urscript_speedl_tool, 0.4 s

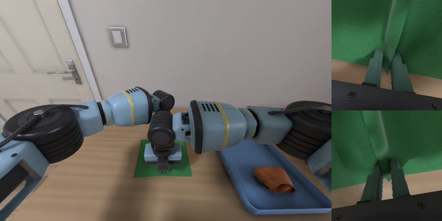R -9 400 233, 0 100 6, 100 0 2, 14. L -11 400 368, 0 100 -5, -100 0 -1, 15. Base. Head 0 32. Camera 1174, 0 53 85, 100 0 0

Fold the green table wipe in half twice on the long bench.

speedl(in_tool([0.000, 0.000, 0.000, 0.01, -0.01, 0.01]), a=5) # right
rq_move(236) # right
speedl(in_tool([0.001, 0.001, 0.000, 0.01, 0.00, -0.01]), a=5) # left
rq_move(235) # left
set_base([0.000, 0.000, 0.000])
set_head([0.00, 0.00])
